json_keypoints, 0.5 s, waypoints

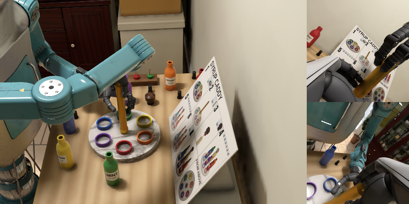R 417 116 208, 0 0 -100, -78 62 1, 37, tips 15 20 124, 21 73 126, 4 72 126. L 416 120 133, 48 -87 -5, -87 -48 0, 36, tips 15 -21 124, 21 -72 125, 4 -72 125. Base. Camera 789 -874 1026, -20 74 -64, 97 23 -4
{"right": {"points": [417.8, 115.0, 328.0, 439.8, 97.6, 207.8, 395.0, 133.4, 208.1], "thumb": [15.3, 20.1, 124.4], "index": [20.8, 72.9, 125.5], "middle": [4.3, 72.0, 125.6]}, "left": {"points": [357.6, 224.8, 139.0, 391.3, 106.4, 133.0, 440.1, 133.5, 133.1], "thumb": [15.1, -21.1, 124.2], "index": [21.5, -72.0, 125.1], "middle": [3.8, -71.9, 125.2]}, "base": [0.0, 0.0, 0.000]}

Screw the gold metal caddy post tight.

{"right": {"points": [416.8, 113.5, 328.4, 437.2, 97.6, 208.5, 397.5, 129.5, 208.3], "thumb": [14.8, 24.6, 124.6], "index": [20.7, 68.5, 125.2], "middle": [3.9, 68.8, 125.3]}, "left": {"points": [357.8, 224.6, 139.4, 391.3, 106.2, 133.4, 440.4, 133.4, 133.4], "thumb": [14.9, -21.1, 124.2], "index": [21.4, -72.1, 125.1], "middle": [3.7, -71.8, 125.2]}, "base": [-0.2, -0.1, 0.000]}
